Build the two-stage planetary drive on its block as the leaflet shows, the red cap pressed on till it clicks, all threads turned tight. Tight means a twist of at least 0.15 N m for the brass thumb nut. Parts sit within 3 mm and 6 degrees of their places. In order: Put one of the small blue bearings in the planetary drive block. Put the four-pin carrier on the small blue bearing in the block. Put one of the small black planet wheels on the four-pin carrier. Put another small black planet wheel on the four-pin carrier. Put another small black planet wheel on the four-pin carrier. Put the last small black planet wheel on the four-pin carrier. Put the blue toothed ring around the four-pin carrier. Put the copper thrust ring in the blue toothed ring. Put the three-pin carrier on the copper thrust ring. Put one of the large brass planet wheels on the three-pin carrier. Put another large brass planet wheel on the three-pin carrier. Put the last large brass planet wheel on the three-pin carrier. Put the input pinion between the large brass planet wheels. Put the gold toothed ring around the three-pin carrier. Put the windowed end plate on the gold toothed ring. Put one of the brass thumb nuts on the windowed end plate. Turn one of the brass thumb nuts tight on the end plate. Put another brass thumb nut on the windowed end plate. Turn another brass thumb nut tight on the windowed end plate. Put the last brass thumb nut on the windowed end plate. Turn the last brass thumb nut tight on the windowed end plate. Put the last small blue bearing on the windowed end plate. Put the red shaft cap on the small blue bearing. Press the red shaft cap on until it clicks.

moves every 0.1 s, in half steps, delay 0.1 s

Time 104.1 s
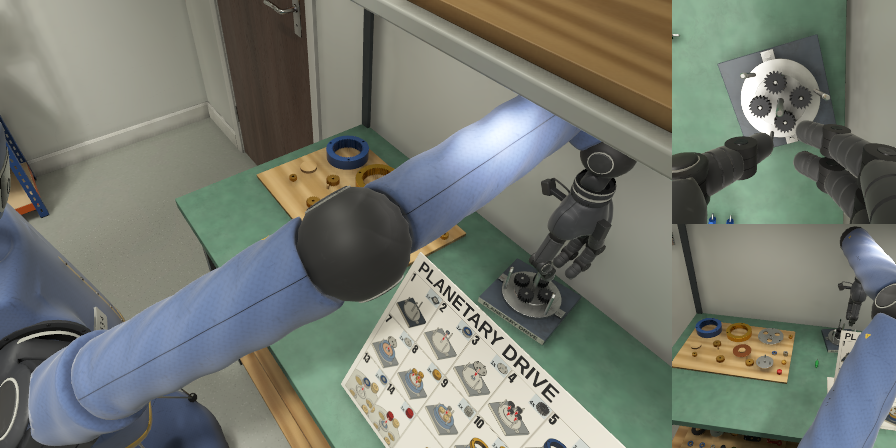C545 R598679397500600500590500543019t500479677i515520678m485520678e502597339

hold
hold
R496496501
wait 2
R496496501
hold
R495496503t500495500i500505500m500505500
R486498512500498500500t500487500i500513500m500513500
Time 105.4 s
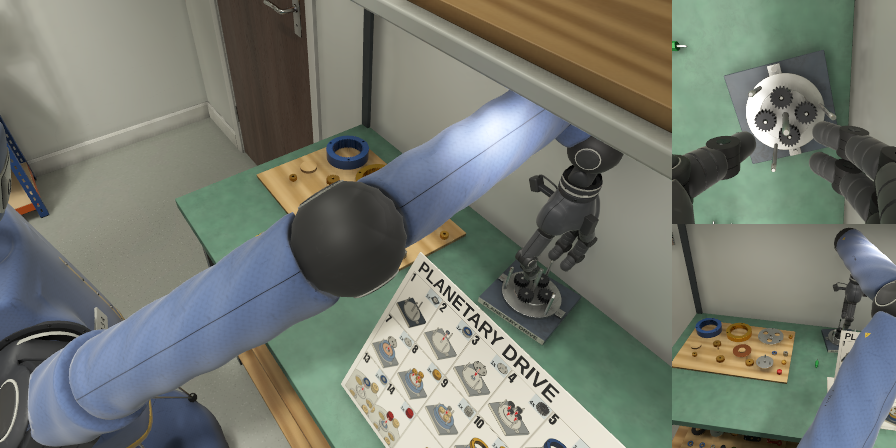C545 R592680403500600500589500547065t500455677i515543678m485543678e498592339

R445504550500490500500t500475500i500525500m500525500e498496499
R445504550502490501500e498496501
R443502552502490501500
R443502552500490500500
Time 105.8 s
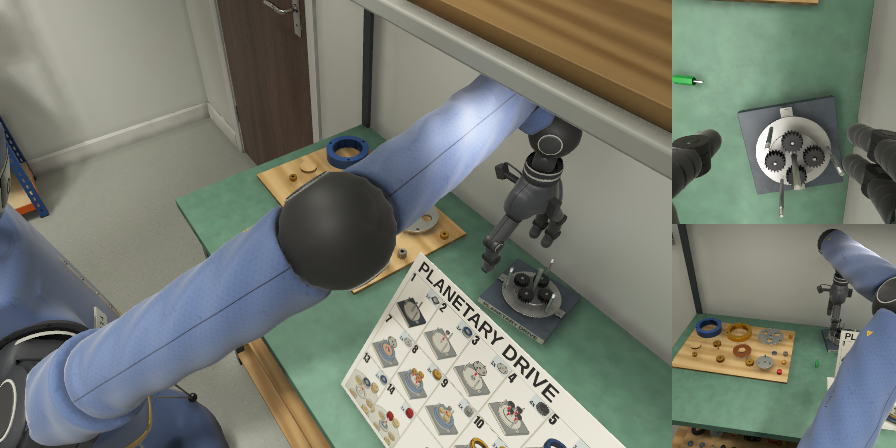C545 R580681413500600500585500553120t500427677i515570679m485571678e497590338

R444502554500490500500
R444504554501490502500m500501500
R445504550501490502500e498500514
R445504550502488501500e497496516
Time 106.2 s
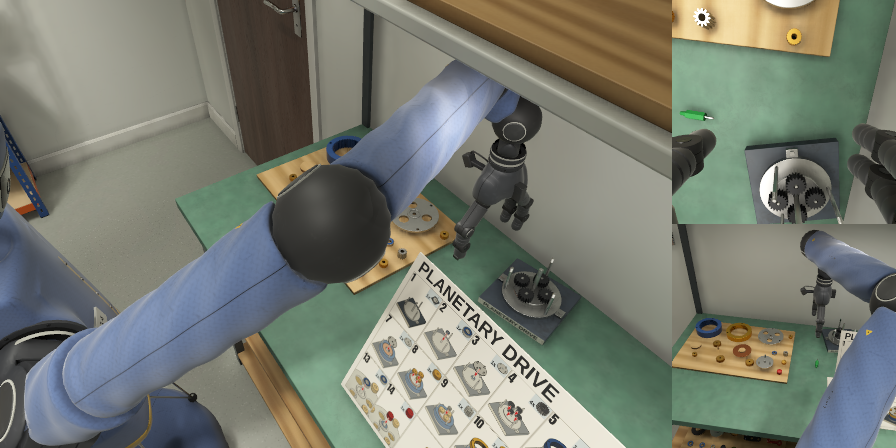C545 R569682425500600500581500559123t500426677i515572678m485572678e496589340

R443502552500488500500
R444502554500490500500
R446504555500490500500
R448504555502490501500e498502527
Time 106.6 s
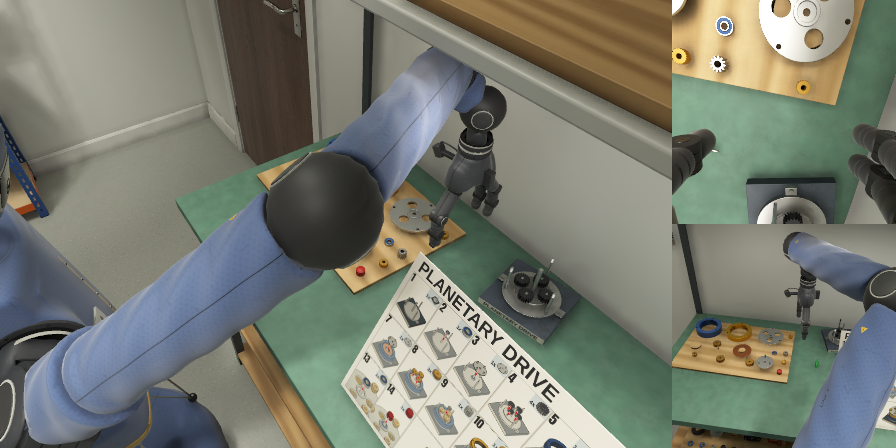C545 R558683435501600500576500565123t500426677i515572678m485572678e494588344

R448504555501490502500e498500529
R448502555502490501500e498502533
R449502558500488500500e498504535
R451504558500488500500e497506539
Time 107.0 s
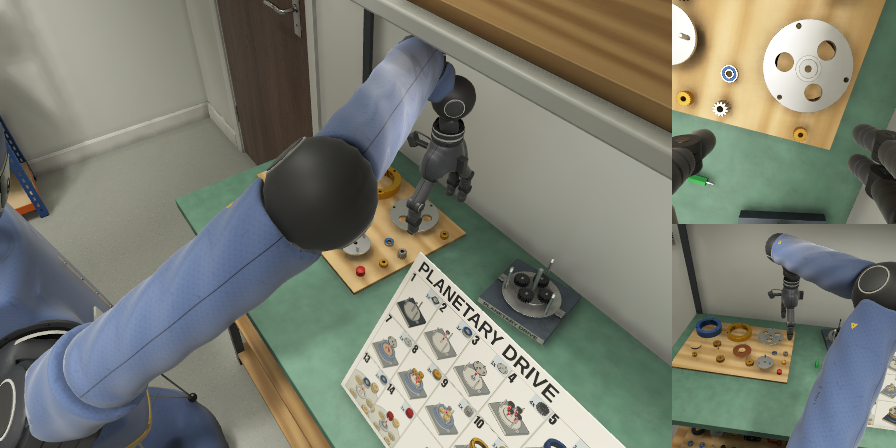C545 R547685447500600500570500571123t500426677i515572678m485572678e493587350

R453502559500490500500e496504541
R455504559502490501500e495504543
R457502560502490501500
R456504562500490500500
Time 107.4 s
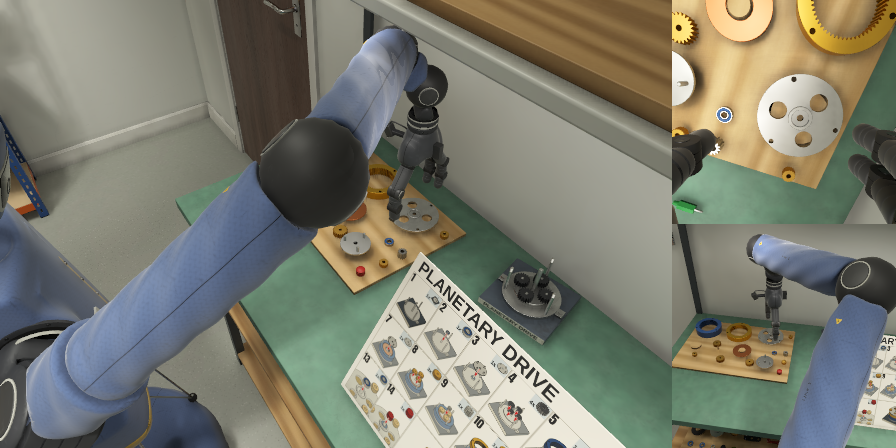C545 R538686459500600500565500576123t500426677i515572678m485572678e491587359

R458504562500490500500
R457504564500488500500
R460502563502488501500e488506555
R461502566502490501500e487506557
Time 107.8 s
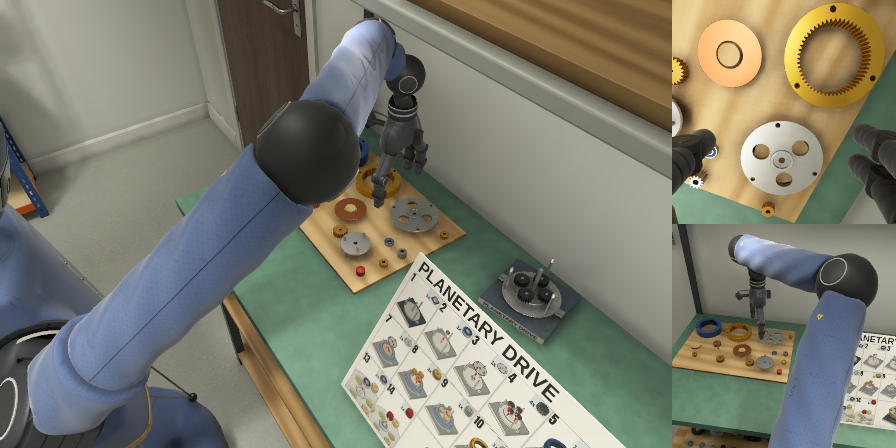C545 R530687472500600499558500581123t500426677i515572678m485572678e488588370

R463502566500490500500e486510559
R463504566500490500500e486512560
R463506566500490500500e484514558
R461504566502490501500e483514557
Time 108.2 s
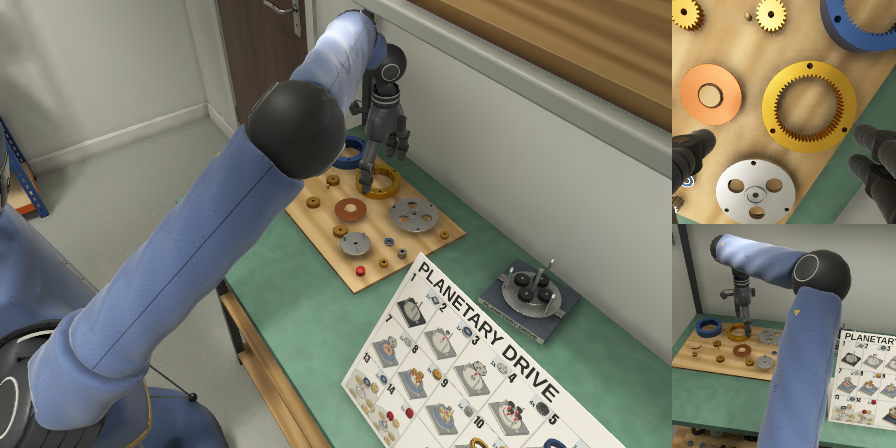C545 R522688486500600499552501585123t500426677i515572678m485572678e484589383

R463502566502488499500
R464502564501488498500
R464504564500490500500
R461506566500490500500
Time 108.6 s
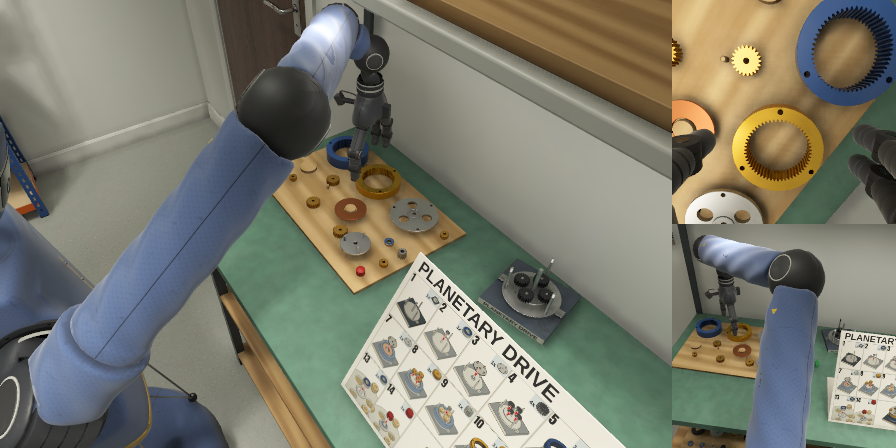C545 R515690500500600500545500589123t500426677i515572678m485572678e479591395

R463504566500490500500e471516562
R463502566501490498500e466514563
R464502564502490499500e469518562
R469504553502492501500e472520552
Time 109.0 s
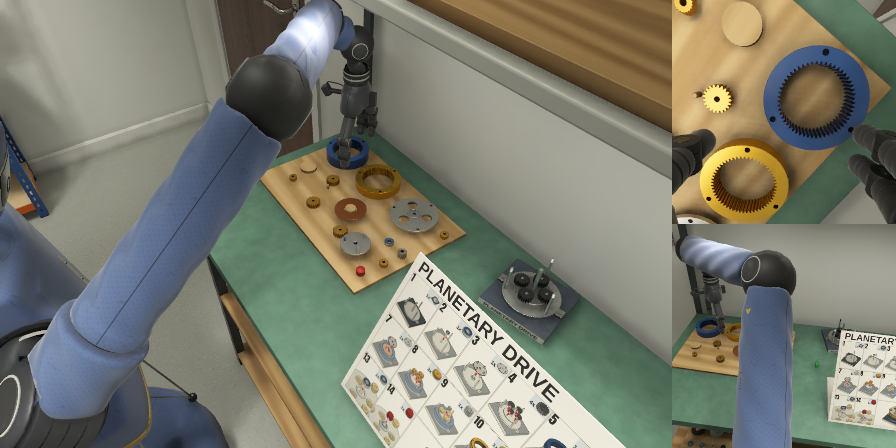C545 R507691514500600499538500592123t500426677i515572678m485572678e472594408

R478502539500494500500e477518541
R485498523
hold
hold
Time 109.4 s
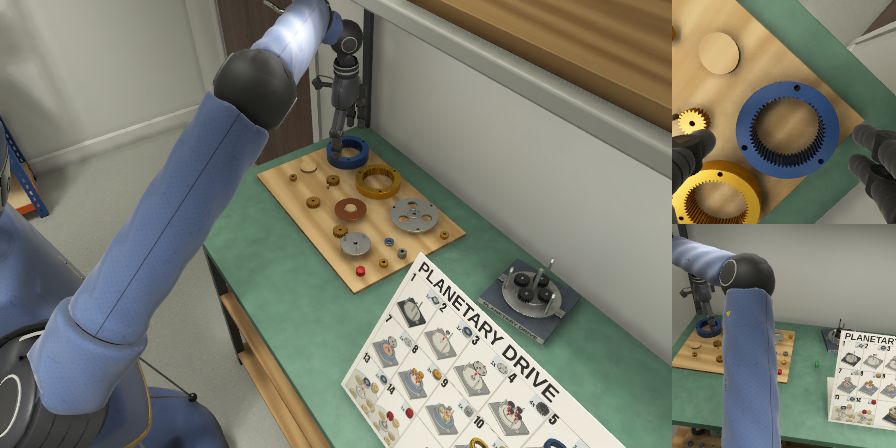C545 R504692521500600499535501594123t500426677i515572678m485572678e468595413

hold
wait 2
R498498499
hold
hold
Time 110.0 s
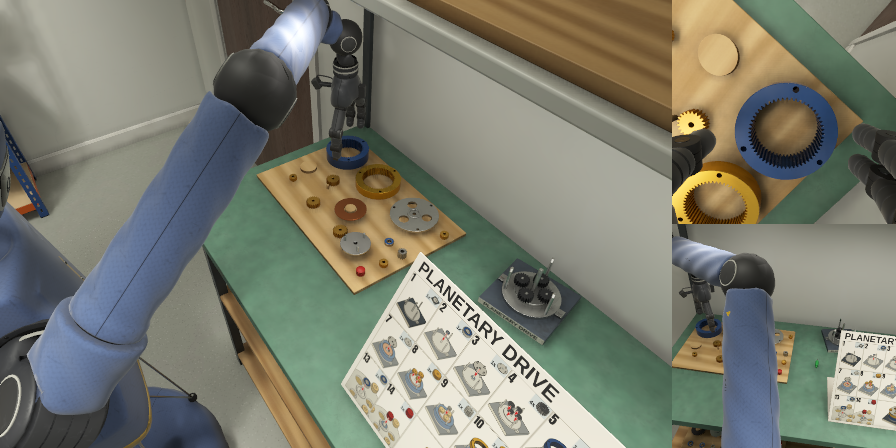C545 R504692521500600500535500594123t500426677i515572678m485572678e468595413

R498498499
hold
R498500499
R499512502
R501526504500498500500
R501538504
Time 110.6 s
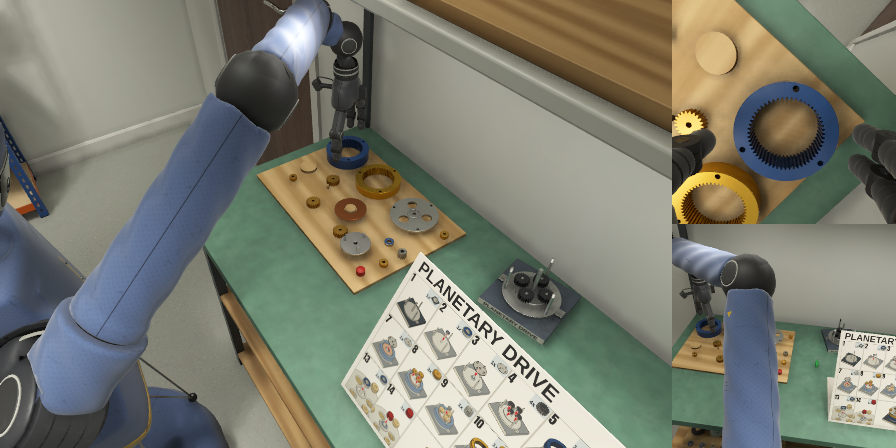C545 R504694521500600500535500594123t500426677i515572678m485572678e470597413

R499542502
R498534499
R496522499
hold
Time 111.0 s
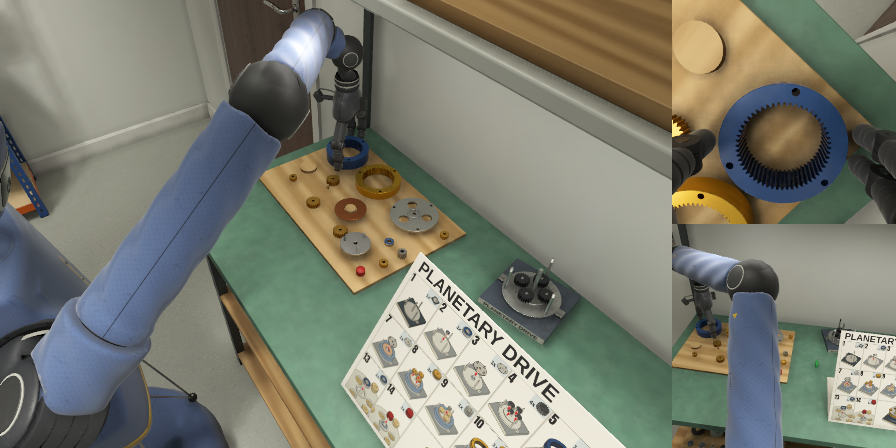C545 R504702522500600500534500594123t500426677i515572678m485572678e473601413

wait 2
R498498499
Rt500505500i500497500m500496500
Ri500496500m500495500
Rt500505500
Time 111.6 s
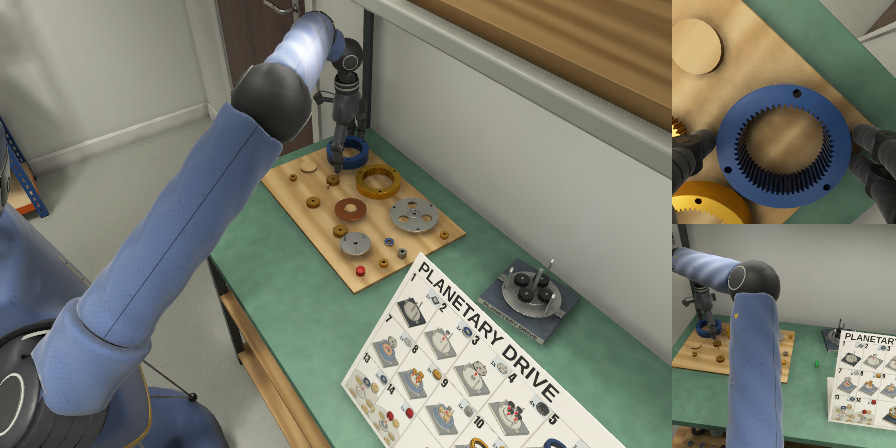C545 R504702521500600500534500594118t500429677i515570678m485570678e474601413

Ri500496500m500495500
Rt500502500i500496500m500495500
Ri500496500m500495500
Rt500503500i500496500m500495500
Rt500498500i500496500m500499500
Rt500498500i500501500
Rt500509501i500494501m500493501
Rt500520500i500486500m500485500
Rt500528499i500480500m500479500
Rt500526499
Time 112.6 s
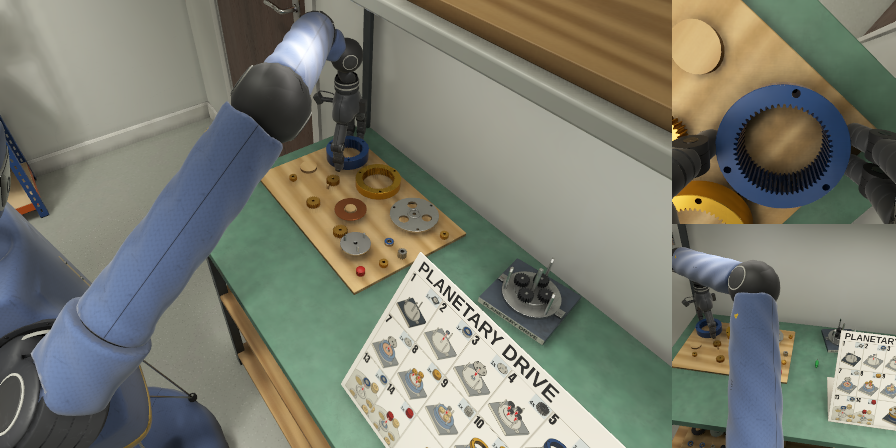C545 R504702521500600500534500594106t500434677i515563678m485563678e474601413

R498496499t500527499i500479500m500478500
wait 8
R498478499
R501458496
R512444483e485474487
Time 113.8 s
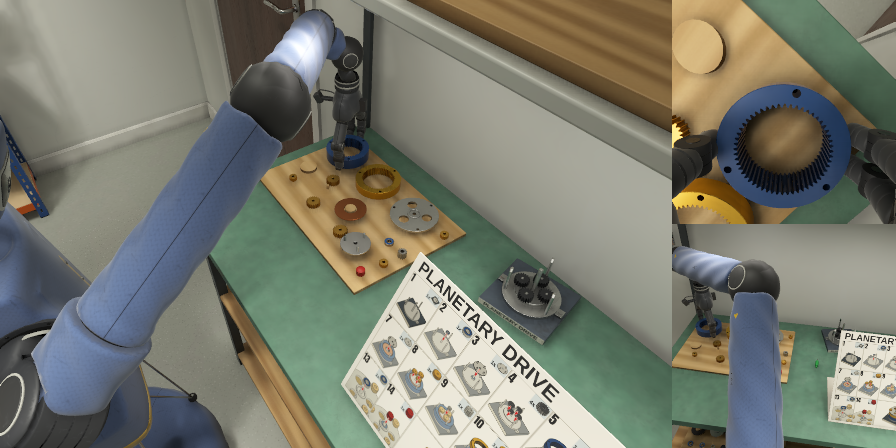C545 R505699521500600500534500594106t500434677i515562678m485563678e472599413

R526442462500498500500
R544452436
R559470417500496500500
R568480408500496500500e537480428
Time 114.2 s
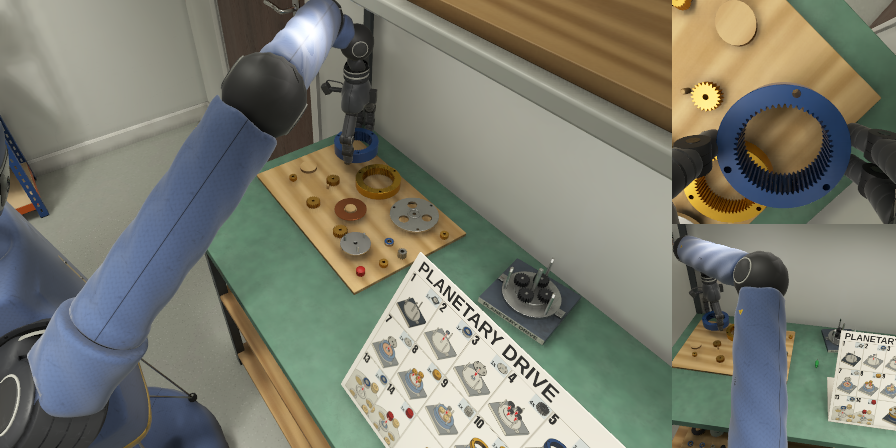C545 R513690509500600500533500595106t500434677i515562678m485563678e475592402

R568482408500496500500e530480430
R563480410500496500500e526484435
R563480410498496499500e523486438
R565480409498496499500e520488441
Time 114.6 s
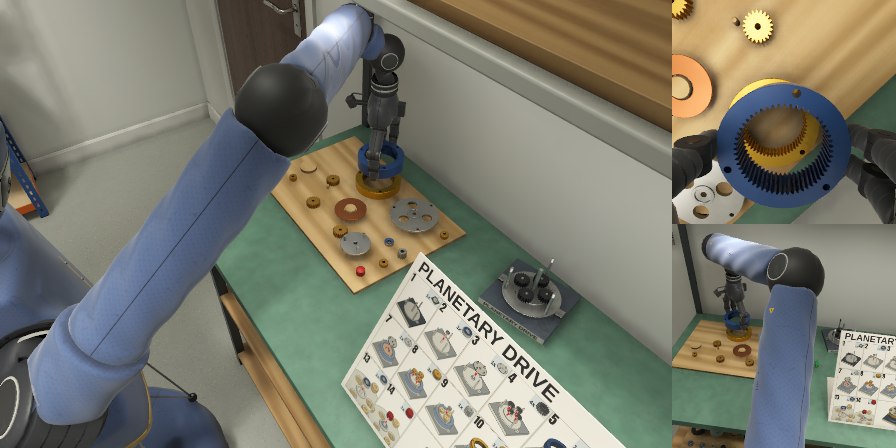C545 R528687490500600501530500596106t500434677i515562678m485563678e481588386

R565480409498494499500e519490443
R565480411e516490446
R565480411498496499500e513490450
R565480411498496499500e522504448
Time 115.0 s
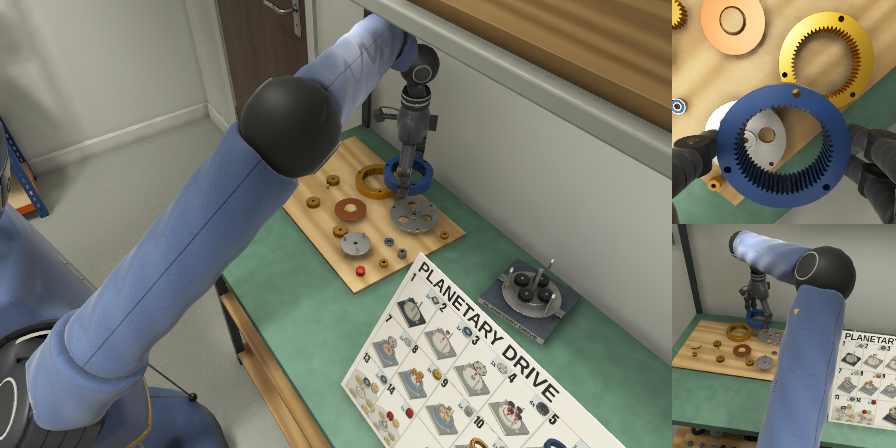C545 R542684471500600500526500597106t500434677i515562678m485563678e485585372

R565480411498496499500e528512448
R565480411498496499500e518506453
R563480410498496499500e511500457
R563480410498496499500e508500461
